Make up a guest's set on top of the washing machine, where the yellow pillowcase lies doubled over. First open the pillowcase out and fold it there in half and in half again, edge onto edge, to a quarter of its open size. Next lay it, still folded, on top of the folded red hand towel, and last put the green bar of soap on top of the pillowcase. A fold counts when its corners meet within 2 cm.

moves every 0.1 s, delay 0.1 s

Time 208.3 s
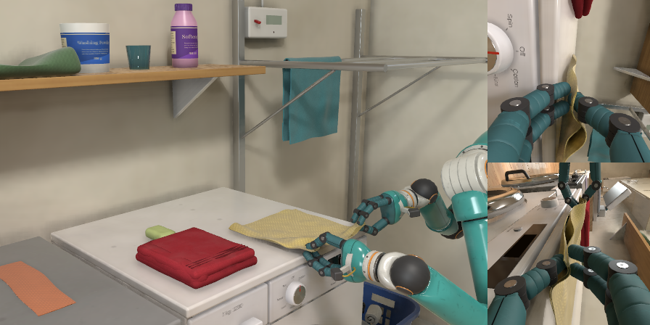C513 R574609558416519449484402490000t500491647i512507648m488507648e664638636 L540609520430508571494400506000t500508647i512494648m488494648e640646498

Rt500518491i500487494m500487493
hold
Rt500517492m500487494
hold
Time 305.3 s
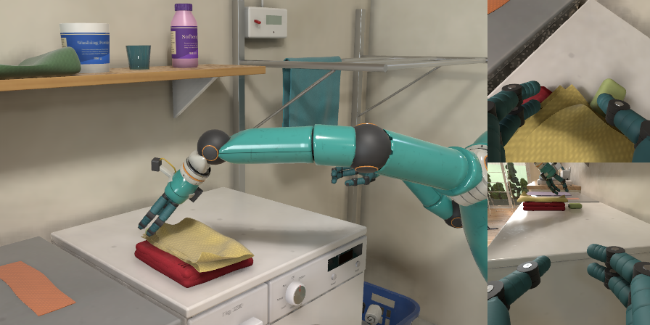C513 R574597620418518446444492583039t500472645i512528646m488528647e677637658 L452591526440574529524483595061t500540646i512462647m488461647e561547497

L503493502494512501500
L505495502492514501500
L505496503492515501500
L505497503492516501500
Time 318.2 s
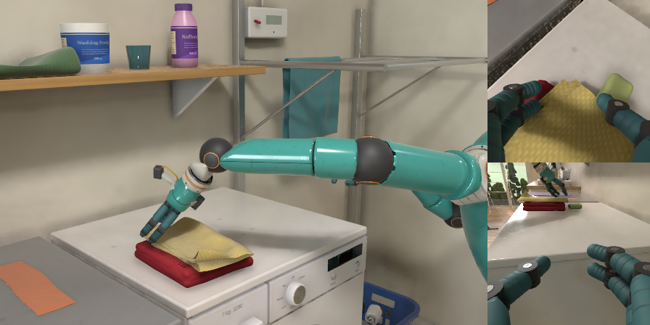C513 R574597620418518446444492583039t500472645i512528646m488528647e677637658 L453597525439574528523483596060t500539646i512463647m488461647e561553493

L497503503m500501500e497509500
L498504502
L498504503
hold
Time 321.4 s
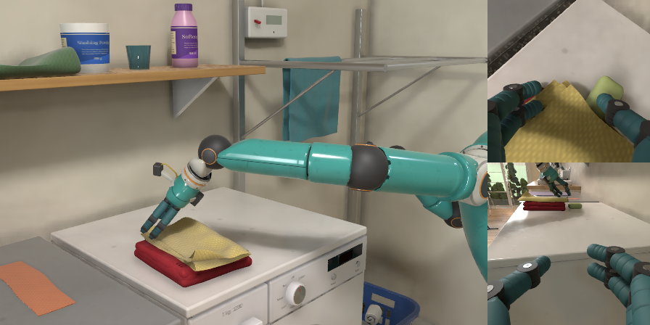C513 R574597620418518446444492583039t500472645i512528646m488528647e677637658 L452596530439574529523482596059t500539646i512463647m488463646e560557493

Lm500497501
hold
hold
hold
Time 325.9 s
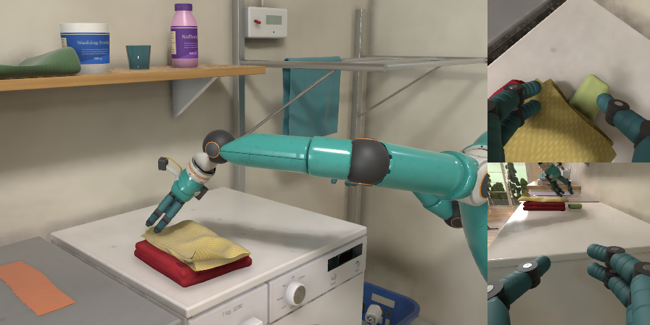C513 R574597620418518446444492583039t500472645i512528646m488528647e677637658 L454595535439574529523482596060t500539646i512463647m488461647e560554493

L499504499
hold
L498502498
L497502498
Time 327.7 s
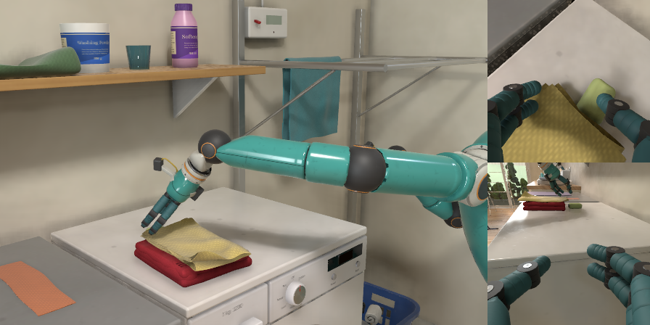C513 R574597620418518446444492583039t500472645i512528646m488528647e677637658 L452592531439574529523482596062t500539646i512463647m488459647e559557494

L496487485
L497492490
hold
Lm500501500
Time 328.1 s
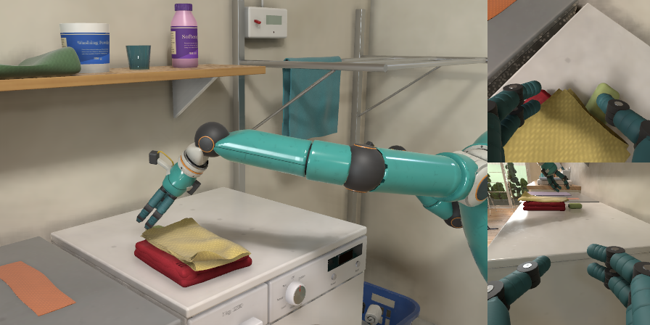C513 R574597620418518446444492583039t500472645i512528646m488528647e677637658 L451589527439574529523482596060t500539646i512463647m488462647e559558495

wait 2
L495507500
L491514501
L491516503
L494513502
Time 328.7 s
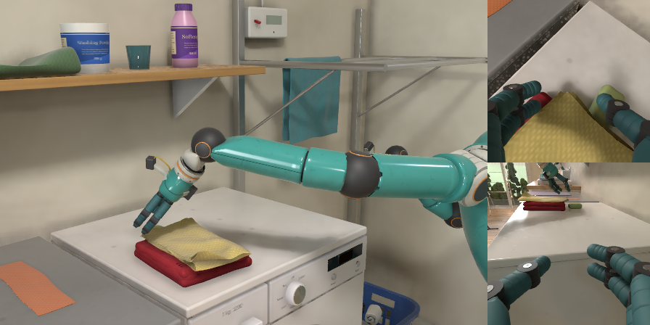C513 R574598620418518446444492583039t500472645i512528646m488528647e677637658 L448593527439574529523482596060t500539646i512463647m488462647e556563497

L497510501
L499508500
L499508500
L500507500
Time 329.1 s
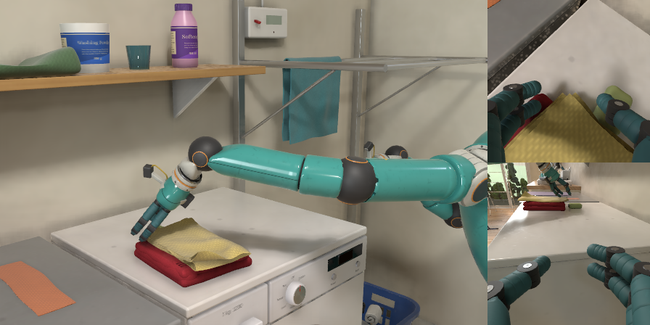C513 R574597620418518446444492583039t500472645i512528646m488528647e677637658 L447596527439574528523482596060t500539646i512463647m488462646e556565498

L500507500500500499500
hold
hold
Lm500498501
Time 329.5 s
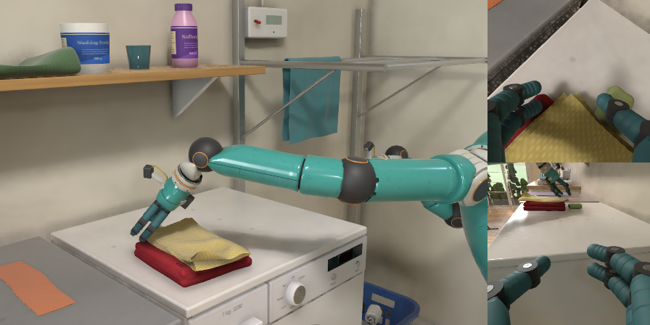C513 R574597620418518446444492583039t500472645i512528646m488528647e677637658 L447597527438574528523483596059t500539646i512463647m488463646e556565498

hold
L502506499
L504506497m500497501
L506506495
L507506494
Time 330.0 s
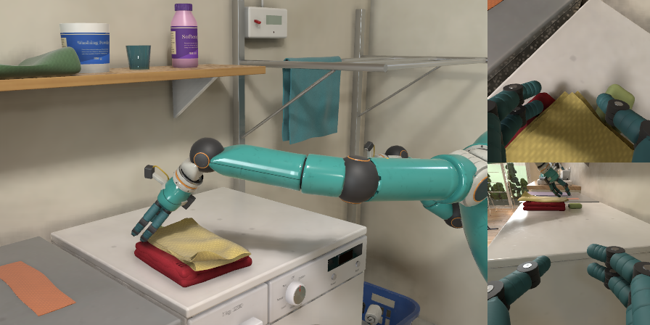C513 R574597620418518446444492583039t500472645i512528646m488528647e677637658 L448597526438574528523483596058t500539646i512463647m488465646e557563495

L507505493m500495501
L507505493m500493501
L507505492e507492492
L506504494m500492501
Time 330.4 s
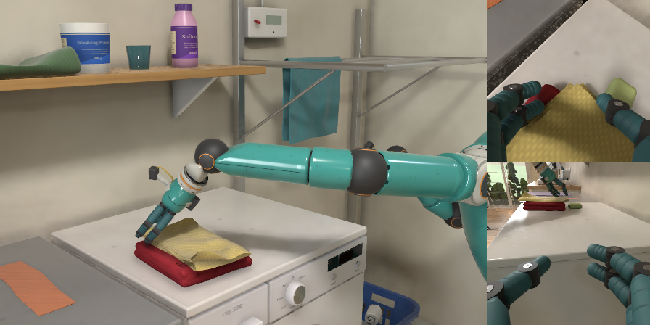C513 R574597620418518446444492583039t500472645i512528646m488528647e677637658 L451597524439574528523482596058t500539646i512463647m488465646e560558492

L504504496m500491501
hold
Lm500491501
hold
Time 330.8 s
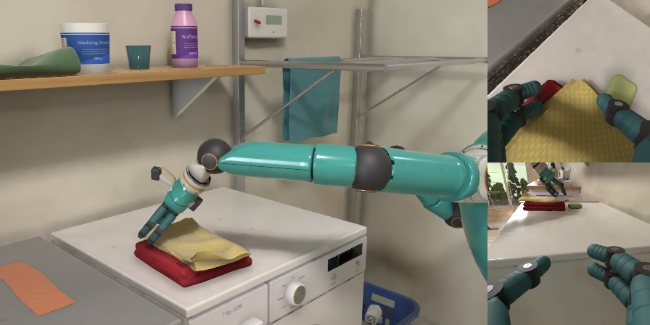C513 R574597620418518446444492583039t500472645i512528646m488528647e677637658 L452597523439574529523482596059t500539646i512463647m488464647e561557491

Lm500491501
hold
Lm500490501
L500503498
L500498499m500490500
L500492499
L501487498m500496500
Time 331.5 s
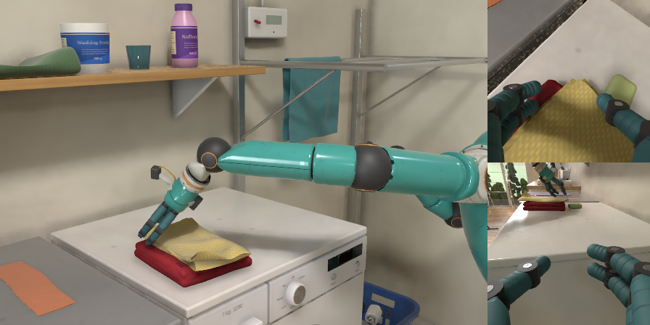C513 R574597620418518446444492583039t500472645i512528646m488528647e677637658 L452596523440574528523482596063t500539646i512463647m488455647e561556492

L504486498m500504500
L508490494m500507500
L510494489
L511494487
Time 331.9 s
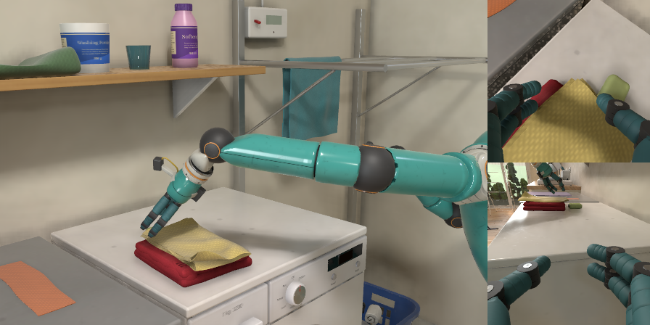C513 R574597620418518446444492583039t500472645i512528646m488528647e677637658 L455591521440574529523482596061t500539646i512463647m488460647e563559488

L516494485
L521495481
L524498476
L526500475
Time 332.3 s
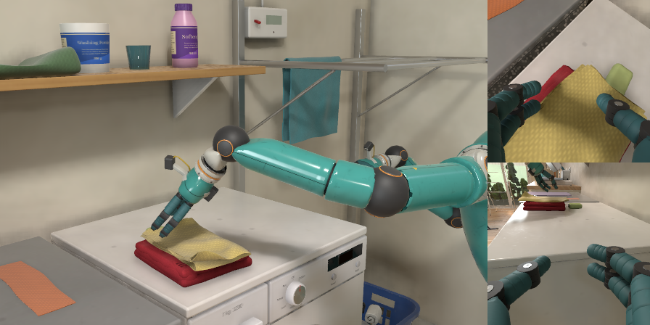C513 R574597620418518446444492582039t500472645i512528646m488528647e677637658 L464589513439574529523482596060t500539646i512463647m488461647e569568479

L526501475
L526501475e518523482
L518501483e514516488
L507501493
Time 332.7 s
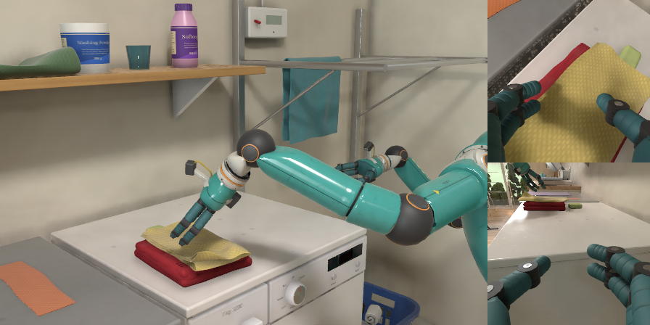C513 R574597620418518446444492583039t500472645i512528646m488528647e677637658 L474589503439574529523482596060t500539646i512463647m488461647e576577471

L501500500
hold
hold
L500500500
L500502500
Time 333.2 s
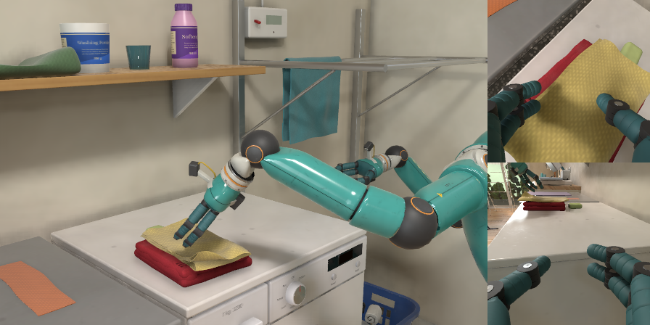C513 R574597620418518446444492583039t500472645i512528646m488528647e677637658 L474589503439574529523482596060t500539646i512463647m488461647e576577471

L501508502
L501513503
L501512502
L501510501
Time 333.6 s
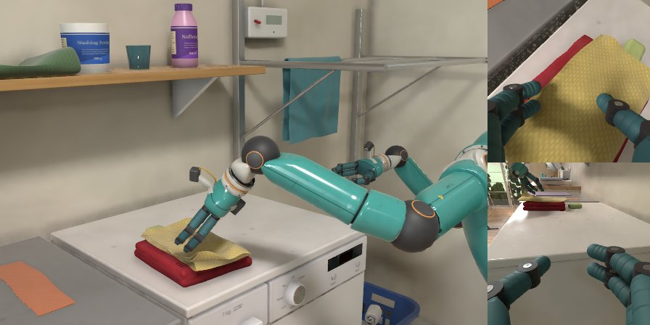C513 R574597620418518446444492583039t500472645i512528646m488528647e677637658 L475593504439574529523482596060t500539646i512463647m488461647e577579470

L500509501
L500507500
L501504499
L502502498m500501500
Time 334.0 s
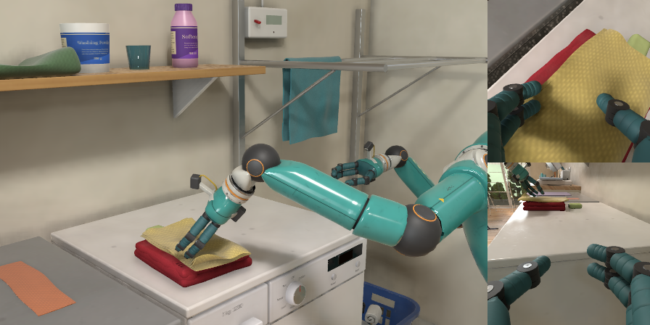C513 R574597620418518446444492583039t500472645i512528646m488528647e677637658 L475595504439574529523482596060t500539646i512463647m488461647e578580470

L503502497
L504502496
L504502496
L503502496
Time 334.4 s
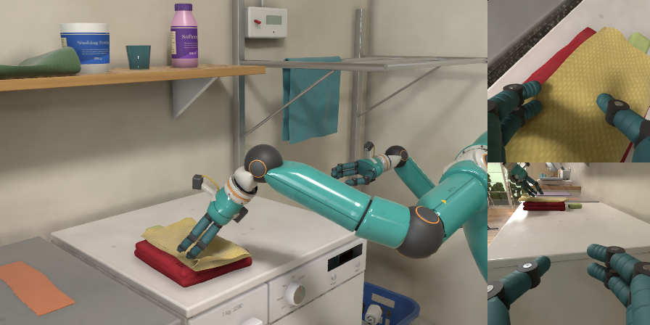C513 R574597620418518446444492583039t500472645i512528646m488528647e677637658 L476596503439574529524482596059t500539646i512463647m488463647e579581469

Lm500499500
hold
Lm500497500
hold
L501501499
L501501498m500496500
L502500498
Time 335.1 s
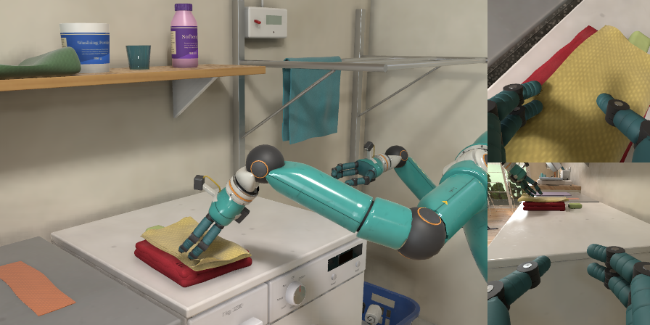C513 R574597620418518446444492583039t500472645i512528646m488528647e677637658 L477596502439574529524482596059t500539646i512463647m488463646e580581469

L501495499m500496500
L499490500
L497486503m500498500
L493486507m500501500
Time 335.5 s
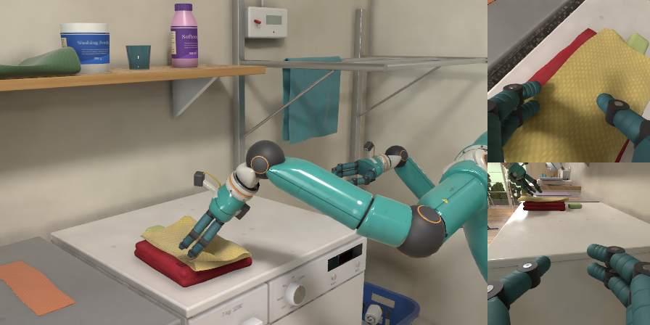C513 R574597620418518446444492583039t500472645i512528646m488528647e677637658 L477592502439574529523482596061t500539646i512463647m488460646e579579469

L485488514
L478491521m500502500
L474495526
L472498529
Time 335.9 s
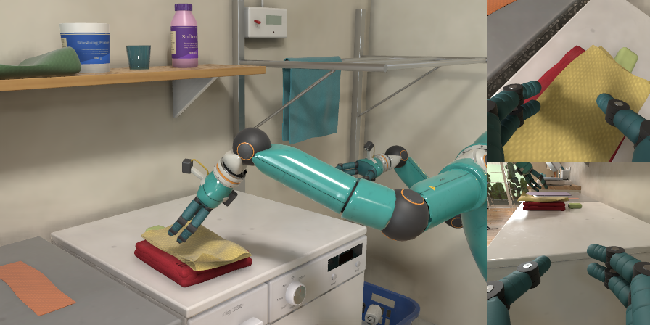C513 R574597620418518446444492583039t500472645i512528646m488528647e677637658 L468588510440574529523482596060t500539646i512463647m488462646e571572476

L471500531
L472500529
L478500522e487468526
L484499516e493467523
